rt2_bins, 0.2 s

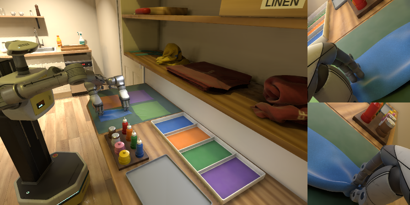R 475 82 27, 0 -1 -100, 58 -82 1, 0, tips 18 45 134, 25 59 136, 6 58 135, -11 47 60. L 635 196 18, 1 -1 -100, -55 83 -2, 45, tips 14 -20 134, 25 -82 136, 7 -82 136, -11 -43 71. Base. Camera 896 -1007 699, -1 89 -46, 100 3 2

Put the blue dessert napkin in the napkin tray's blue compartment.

0 128 128 128 128 128 128 255 128 128 128 128 128 128 128 128 128 128 128 128 128 128 127 128 128 128 143 128 128 128 128 128 128 128 128 128 128 128 128 128 128 128
